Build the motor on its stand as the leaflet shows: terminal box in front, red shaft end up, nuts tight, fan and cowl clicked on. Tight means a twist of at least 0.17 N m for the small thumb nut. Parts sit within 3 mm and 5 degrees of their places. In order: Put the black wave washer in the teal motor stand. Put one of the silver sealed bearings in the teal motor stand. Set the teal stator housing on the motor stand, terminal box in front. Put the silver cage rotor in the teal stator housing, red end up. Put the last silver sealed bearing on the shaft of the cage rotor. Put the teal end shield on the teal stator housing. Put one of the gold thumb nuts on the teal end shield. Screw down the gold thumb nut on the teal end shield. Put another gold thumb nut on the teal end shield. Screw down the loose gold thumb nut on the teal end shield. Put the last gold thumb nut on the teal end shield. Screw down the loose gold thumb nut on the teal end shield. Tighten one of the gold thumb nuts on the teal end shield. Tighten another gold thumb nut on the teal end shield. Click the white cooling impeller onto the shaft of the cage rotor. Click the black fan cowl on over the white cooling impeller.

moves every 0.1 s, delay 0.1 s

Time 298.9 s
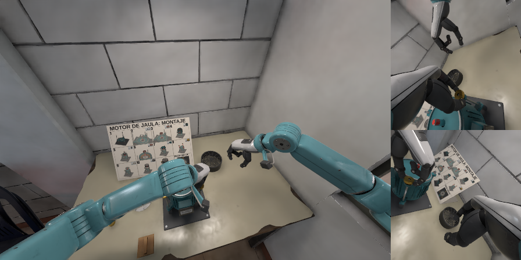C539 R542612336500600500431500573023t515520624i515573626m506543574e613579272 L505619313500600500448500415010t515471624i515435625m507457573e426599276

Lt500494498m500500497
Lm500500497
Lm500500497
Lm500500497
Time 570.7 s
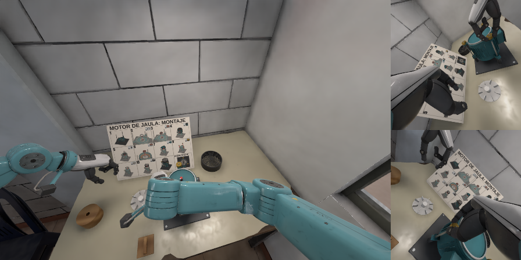C539 R470619304499600500467500594004t517533624i516561625m507545562e549592288 L416615319500600500430500428021t515478625i515429625m506456574e367559239

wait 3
Rt500505499i500496499
Rt500499500i500501500
Rt500499500i500501500
Rt500498500i500501500
Rt500498500i500502500
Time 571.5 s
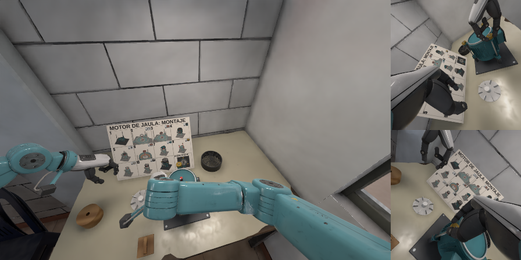C539 R470619304499600500467500594006t516532624i517561625m507545562e549592288 L416615319500600500430500428021t515478625i515429625m506456574e367559239

Rt500496500i500504500
Rt499493500i499508500m500499505
Ri498509500m500498507
Ri498505500m500498508
Rm500500506
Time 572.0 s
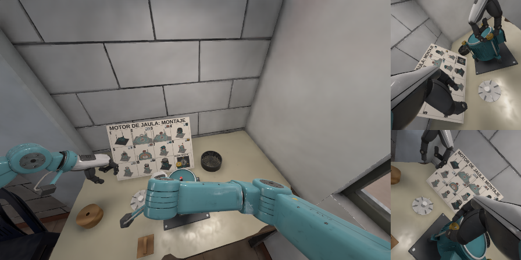C539 R470619304499600500467500594015t516526624i516568625m507544566e549592288 L415615319500600500430500428021t515478625i515429625m506456574e367559239

R502500501500494499500t500499500m500501505
R505501502500487499500m500500502
R506501503500483500500m499500502
R504500501500481500500
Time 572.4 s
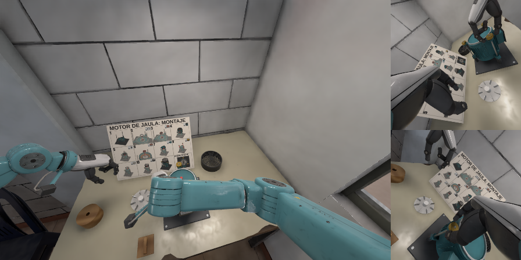C539 R471619305500600500459500591017t516525624i515570625m507543573e552591289 L416615319500600500430500428021t515478625i515429625m506456574e367559239

R501500500500481500500
R500500500500481500500
R500500501500487500500
R501500501500494501500
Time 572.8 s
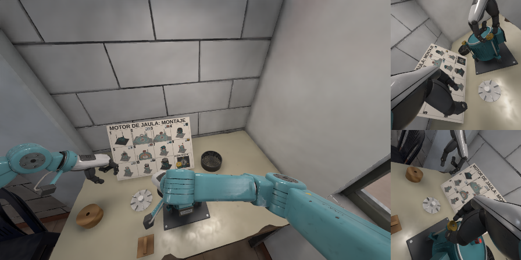C539 R472619305501600500435500576017t516525624i515570625m506543574e559589292 L415615319500600500430500428021t515478625i515429625m506456574e367559239

R500500500
hold
hold
hold
